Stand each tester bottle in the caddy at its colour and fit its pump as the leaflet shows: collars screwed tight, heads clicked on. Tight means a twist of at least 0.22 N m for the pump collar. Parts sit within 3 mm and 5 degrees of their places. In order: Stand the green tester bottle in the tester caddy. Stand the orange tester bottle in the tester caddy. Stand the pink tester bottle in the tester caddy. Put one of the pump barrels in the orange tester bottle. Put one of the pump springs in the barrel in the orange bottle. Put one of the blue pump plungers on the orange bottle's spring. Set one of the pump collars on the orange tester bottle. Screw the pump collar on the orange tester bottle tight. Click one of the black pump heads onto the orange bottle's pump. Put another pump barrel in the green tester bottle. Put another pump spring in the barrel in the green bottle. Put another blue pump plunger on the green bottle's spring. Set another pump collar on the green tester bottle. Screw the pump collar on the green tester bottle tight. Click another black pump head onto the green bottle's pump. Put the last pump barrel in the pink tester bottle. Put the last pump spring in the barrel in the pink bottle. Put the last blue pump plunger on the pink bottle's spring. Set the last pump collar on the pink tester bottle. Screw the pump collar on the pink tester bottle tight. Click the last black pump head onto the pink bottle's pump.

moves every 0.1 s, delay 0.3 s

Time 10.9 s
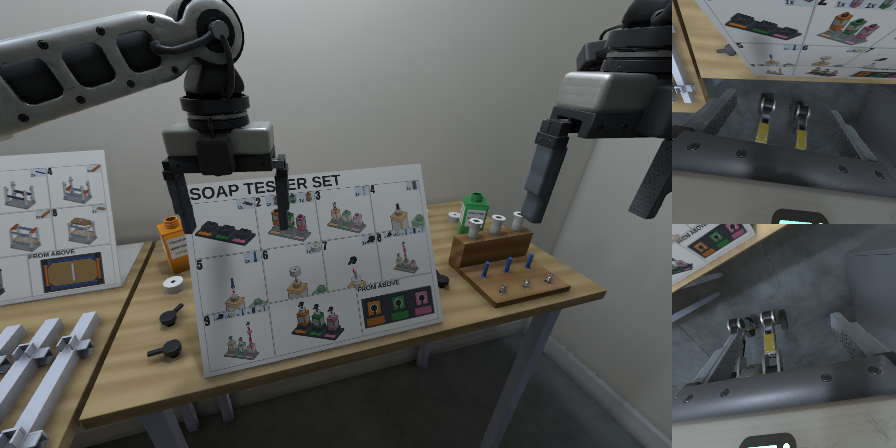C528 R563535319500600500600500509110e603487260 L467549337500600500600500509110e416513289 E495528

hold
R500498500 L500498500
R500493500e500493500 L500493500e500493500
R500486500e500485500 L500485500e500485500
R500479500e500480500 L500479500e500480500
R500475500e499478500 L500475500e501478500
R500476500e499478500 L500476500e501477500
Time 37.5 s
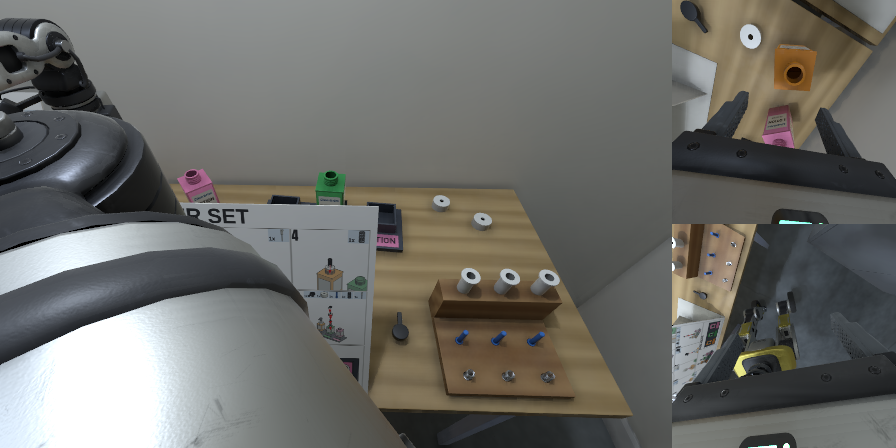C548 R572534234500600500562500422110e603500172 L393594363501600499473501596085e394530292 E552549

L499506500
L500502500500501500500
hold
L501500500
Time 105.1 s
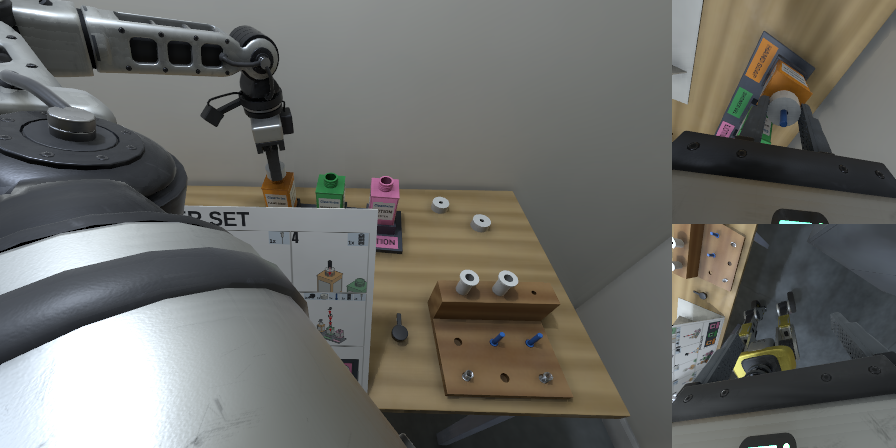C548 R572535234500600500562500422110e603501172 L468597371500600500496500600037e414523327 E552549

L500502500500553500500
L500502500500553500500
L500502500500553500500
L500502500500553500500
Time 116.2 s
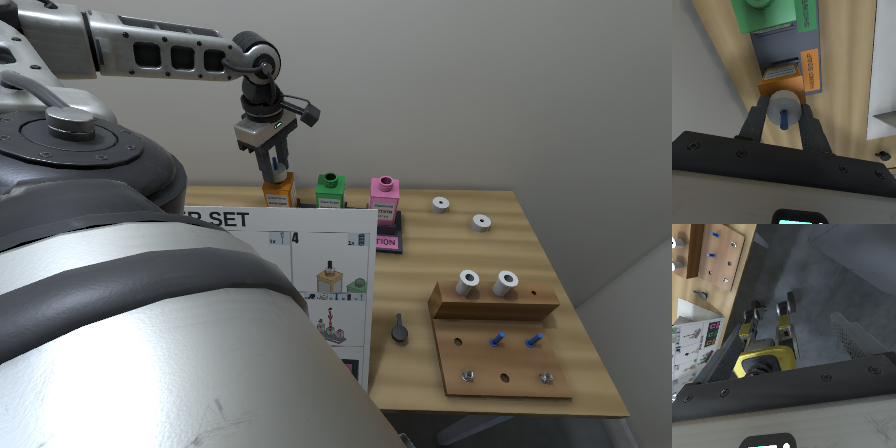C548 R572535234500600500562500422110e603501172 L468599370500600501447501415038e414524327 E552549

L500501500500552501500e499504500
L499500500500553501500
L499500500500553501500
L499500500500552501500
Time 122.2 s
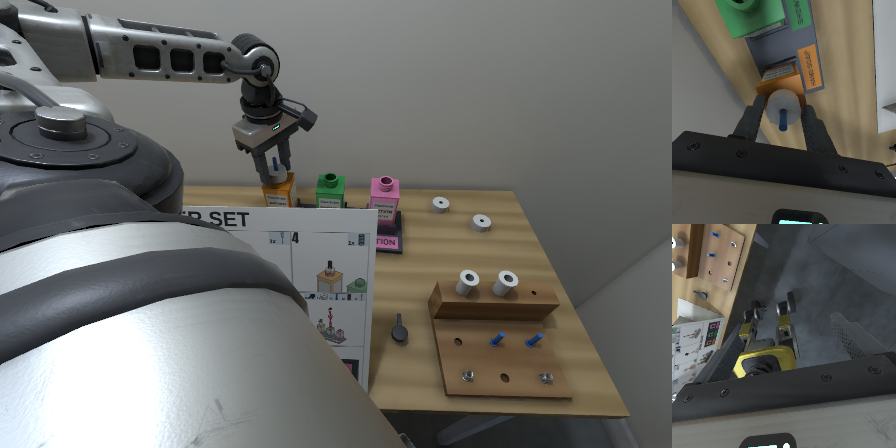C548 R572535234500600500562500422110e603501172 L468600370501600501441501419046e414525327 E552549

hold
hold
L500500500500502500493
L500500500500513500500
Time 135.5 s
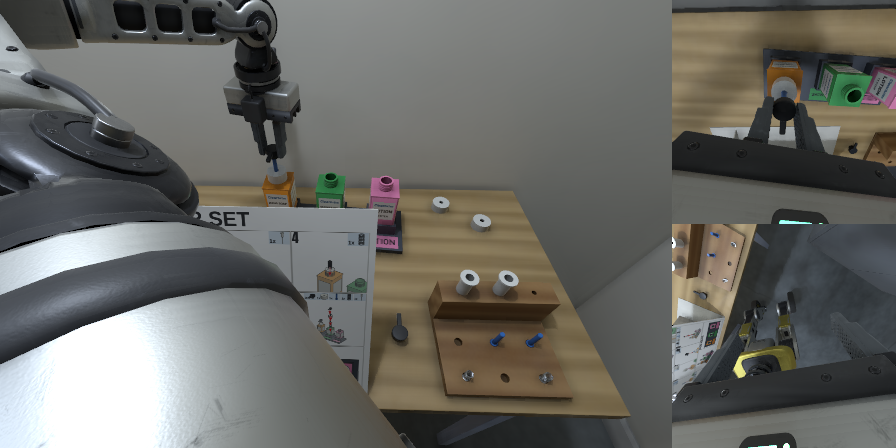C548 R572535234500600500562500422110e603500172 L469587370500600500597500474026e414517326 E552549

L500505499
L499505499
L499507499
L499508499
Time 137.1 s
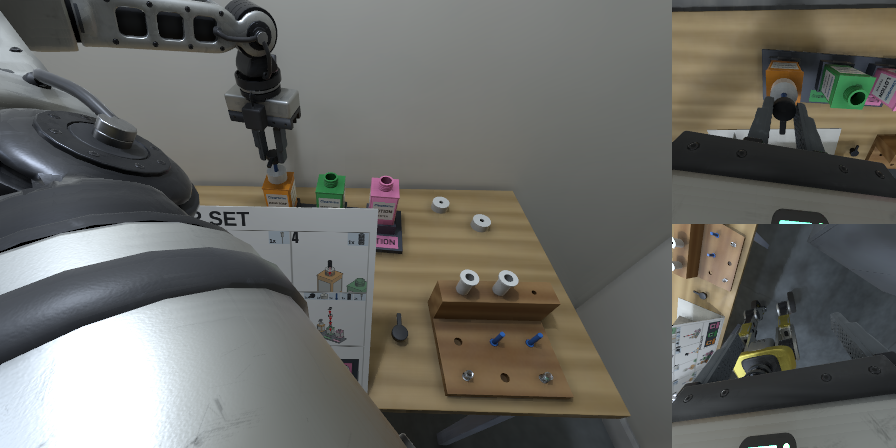C548 R572535234500600500562500422110e603500172 L469589370500600501597500474026e414517326 E552549

hold
L500500500
hold
hold
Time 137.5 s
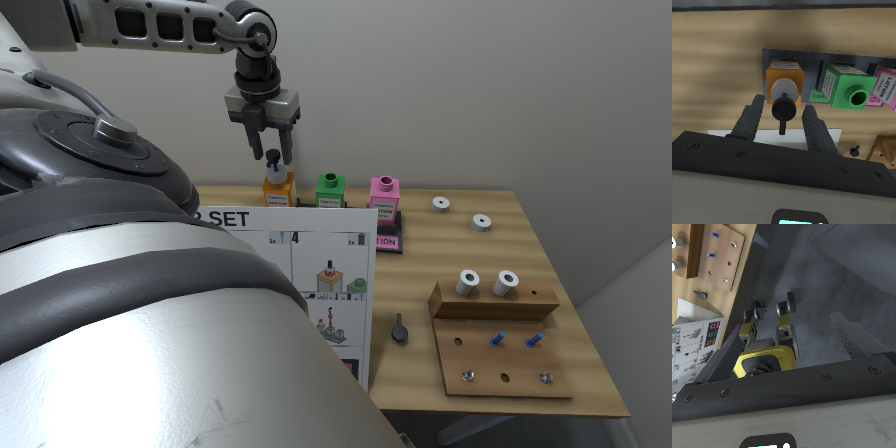C548 R572535234500600500562500422110e603500172 L469590370500600500597500474048e414517326 E552549

hold
Le499505500
Le497509499
Le498511500
hold
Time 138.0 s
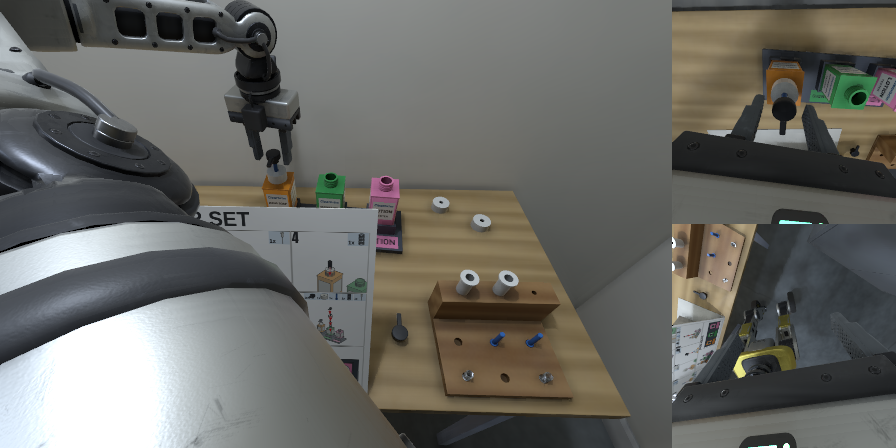C548 R572535234500600500562500422110e603500172 L469590370500600500597500474048e413518326 E552549

Le498511500
hold
Le499509500
Le498512500
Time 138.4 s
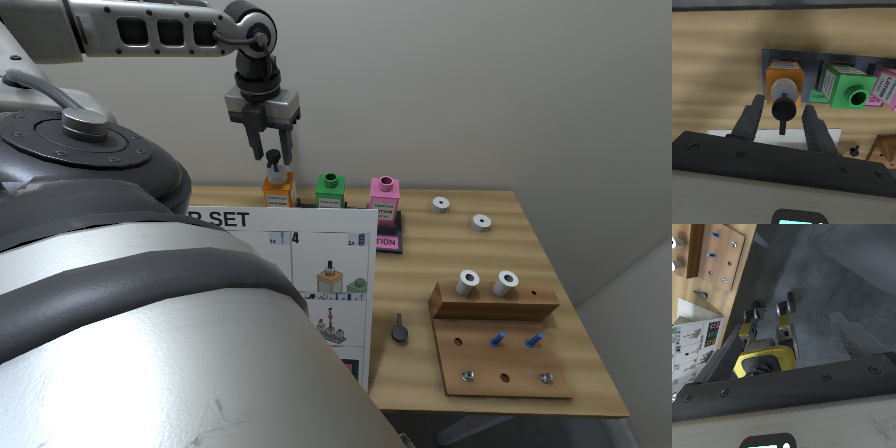C548 R572535234500600500562500422110e603501172 L469590370500600500597500474048e413521326 E552549

hold
Le499507501
Le499510500
hold
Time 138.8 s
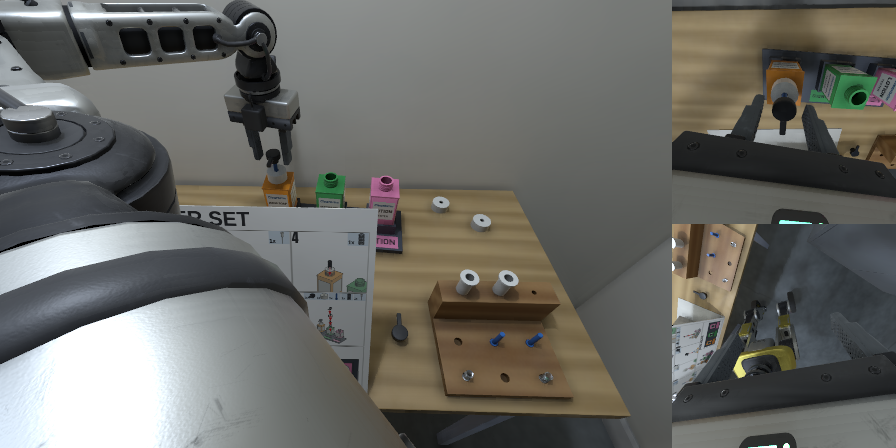C548 R572535234500600500562500422110e603501172 L469590370500600501597500474048e412526326 E552549

Re501500500 Le500509500
hold
hold
hold
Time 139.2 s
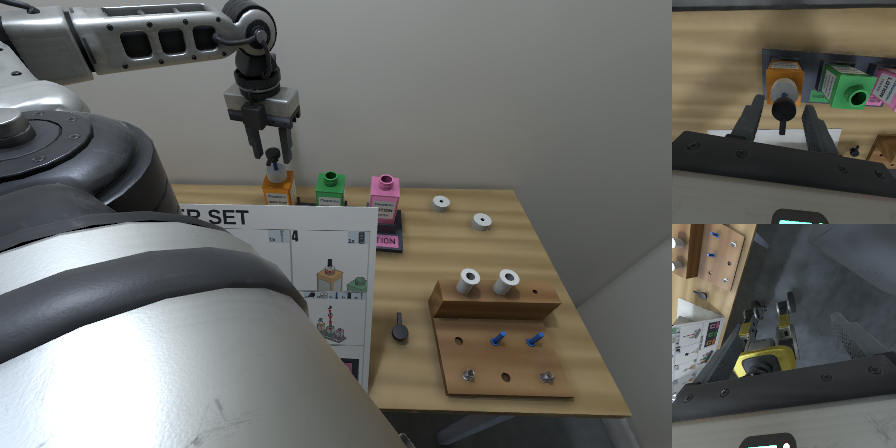C548 R572535234500600500562500422110e603500172 L469589370500600500597500474048e412530325 E552549

hold
L500490500
L502480499e501503500
L511480494500502500500e504503504
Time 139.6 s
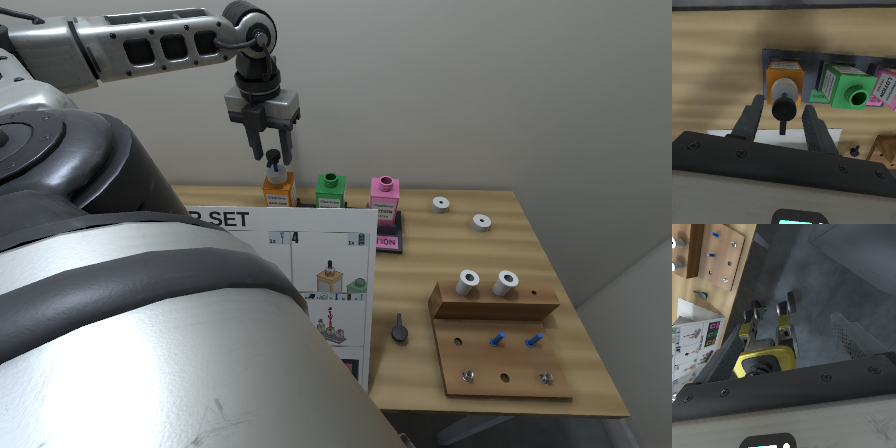C548 R572535234500600500562500422110e603501172 L469590370500600500597500474048e412530325 E552549

L521485487499503500500
L532491481499504500500
L540496476500505500500
L544500473500506500500
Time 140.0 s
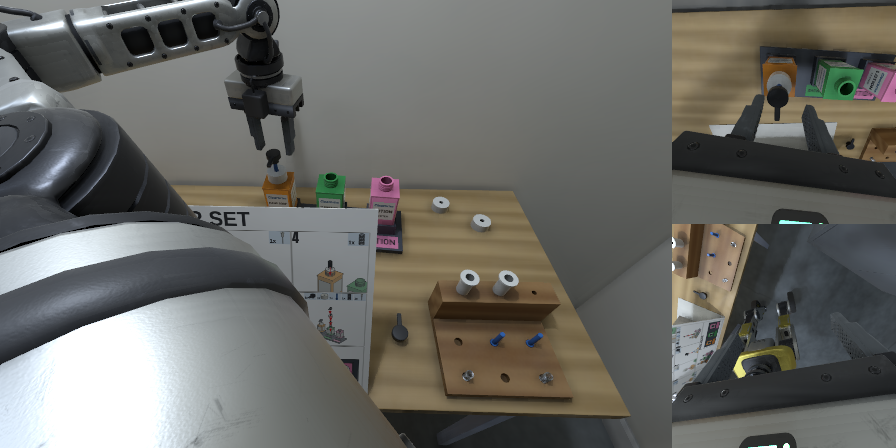C548 R572535234500600500562500422110e603501172 L473582367500600500596500472048e413531327 E552549

L545502472500506500505
L545504473500506500500
L544505474500506500500
L544506475499506499497
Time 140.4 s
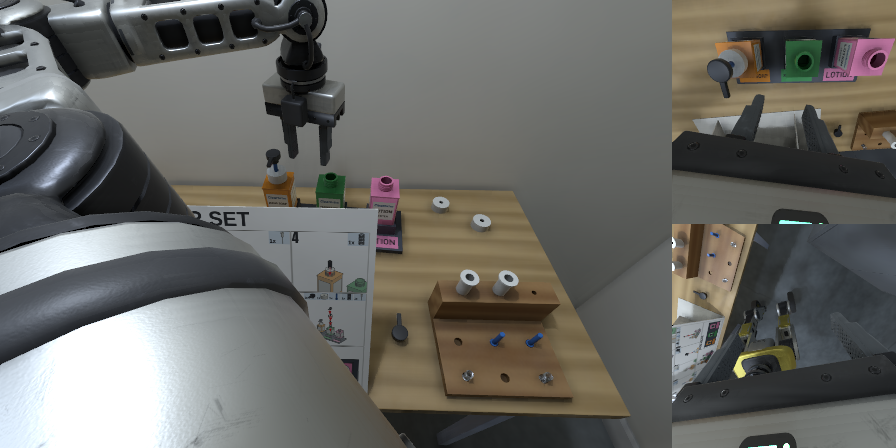C548 R572535234500600500562500422110e603501172 L490581357500600500594500465048e420529333 E552549

L544506475499506499500e541493517
L544506474500506500500
L544505474500506500507
L543506474500506499500
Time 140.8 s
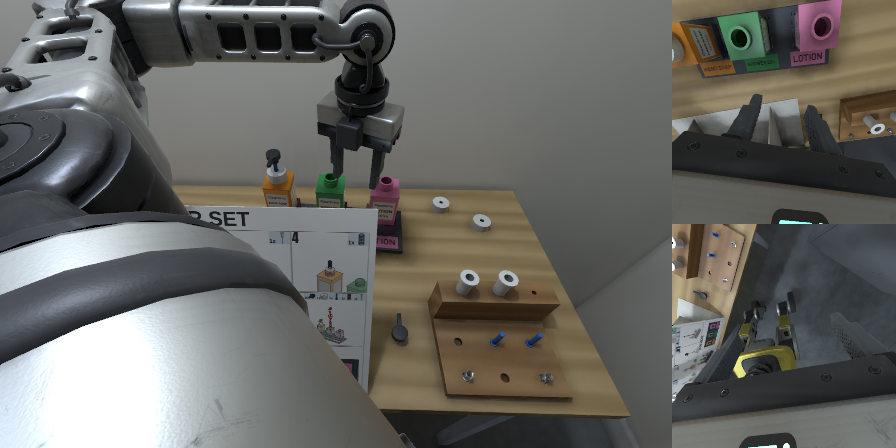C548 R572535234501600500562500422110e603501172 L512584344500600500589500455053e440527344 E552549

L544506474500506499500
L544507473500505500500e551499503
L544508473500505500500e551499499
L543509474500506499500e549501495
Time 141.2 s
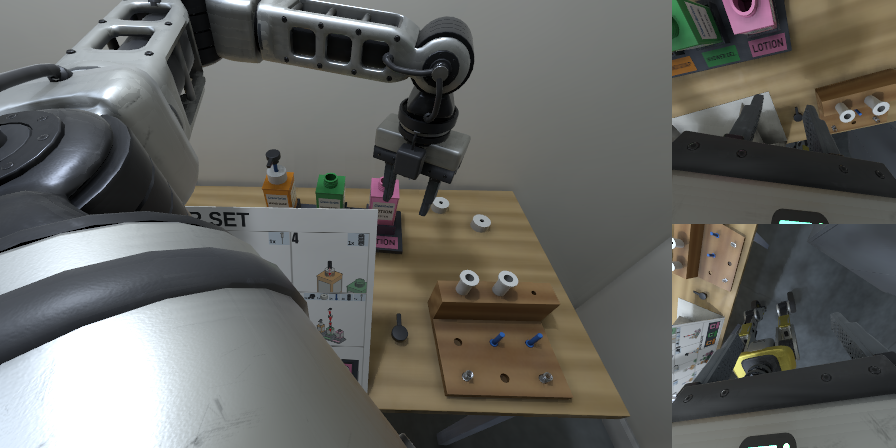C548 R572535234501600500562500422110e603501172 L531587333500600500585500447050e462526349 E552549

L542510475500506499500e549504491
L541511475500506499500e547506488
L539511477500506499500e543507486
L532513481500505500500e535507486
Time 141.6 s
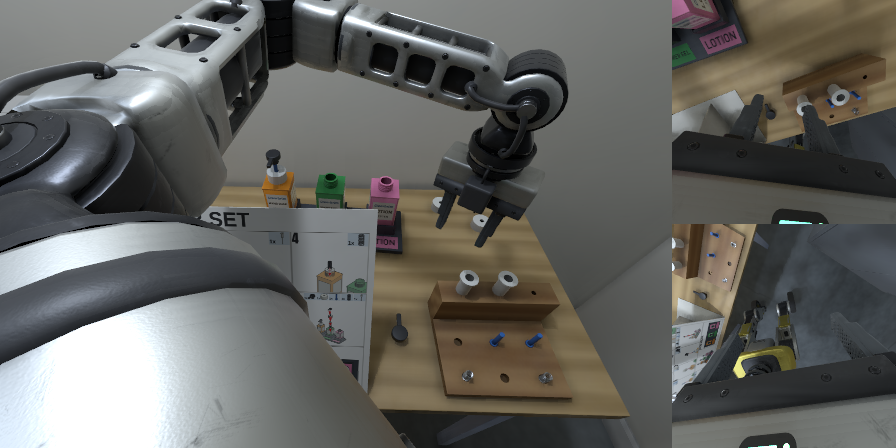C548 R572535234500600500562500422110e603501172 L548590322500600500581500441050e479526348 E552549

L524515486500504500500e526506488
L513515492e514507493
L504512497
L500507500
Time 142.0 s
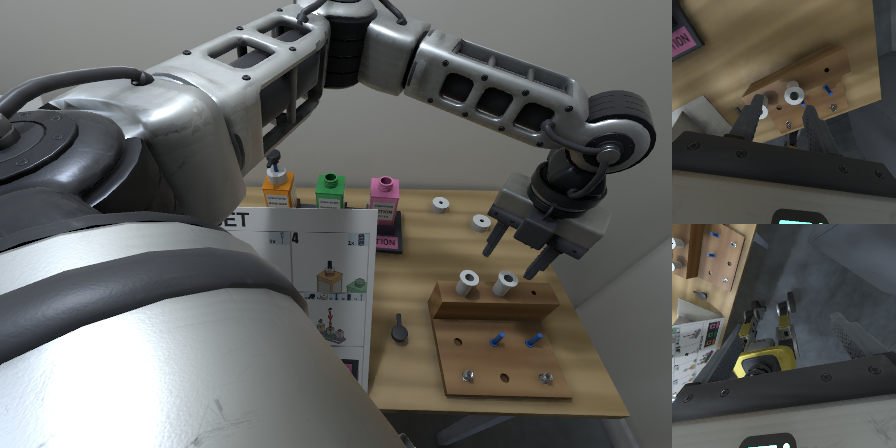C548 R572535234500600500562500422110e603501172 L565596313499600500575501434050e500529341 E552549

hold
hold
hold
L500501500
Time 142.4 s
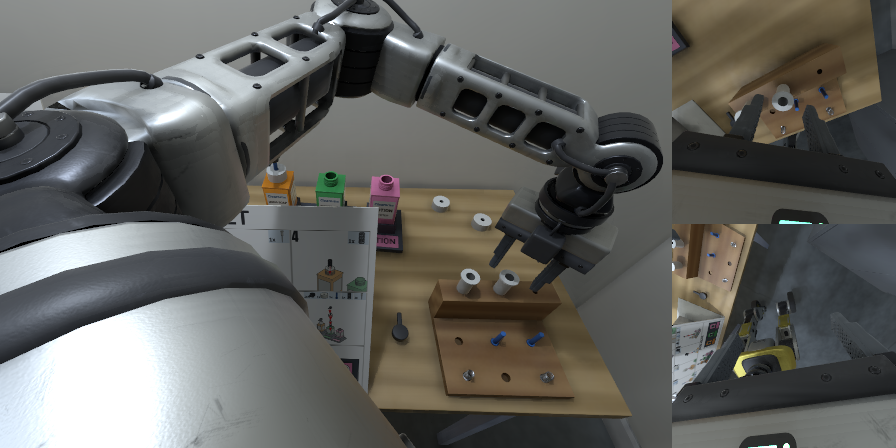C548 R572534234500600500562500422110e603500172 L566599312500600500575500434050e502530341 E552549

L500503500
L500505500
L500505500
L499505500499500499500
L499505500
L500504500
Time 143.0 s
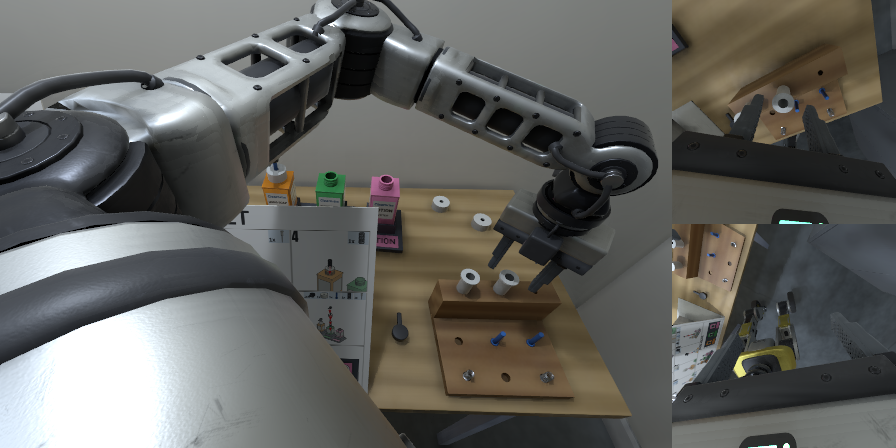C548 R572534234500600500562500422110e603500172 L566600312500600500575500434050e502531340 E552549

L500503500
L500502500
hold
L500501501
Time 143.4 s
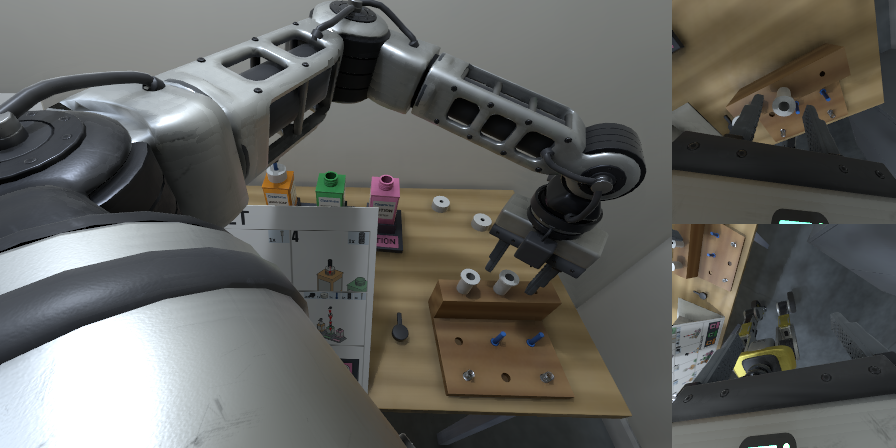C548 R572534234500600500562500422110e603500172 L566602312501600499575499434050e501532341 E552549

L500501500500500500460
L500500500500500500460
L500500500500500500460
L500500500500500500490
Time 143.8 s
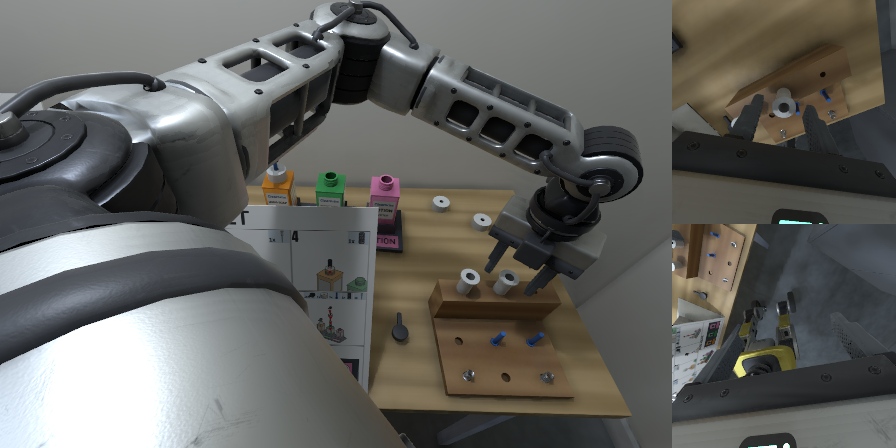C548 R572534234500600500562500422110e603500172 L566603312501600499575499434050e501532341 E552549

L500500500500500500490
L500500500500500500490
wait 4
L500488500
L500475500
L500462501
L499456502
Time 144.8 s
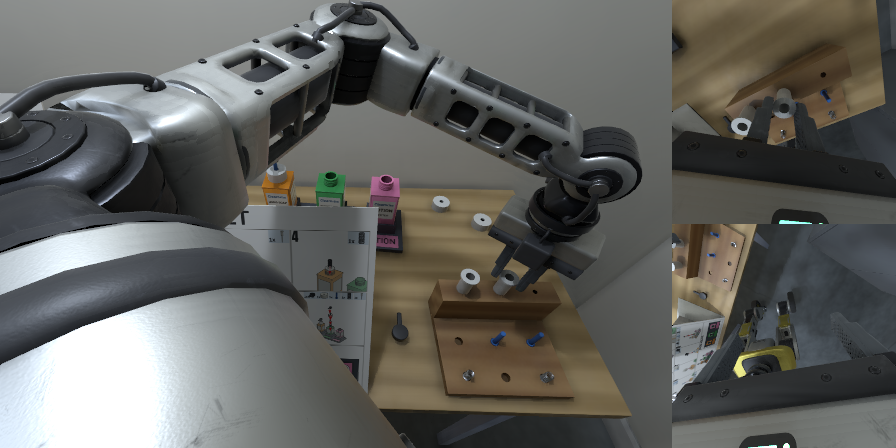C548 R572534234500600500562500422110e603500172 L566603312500600499575499434027e501531341 E552549

L496458507
L491465514500499501500
L483473526500498501500
L476480537500497500500
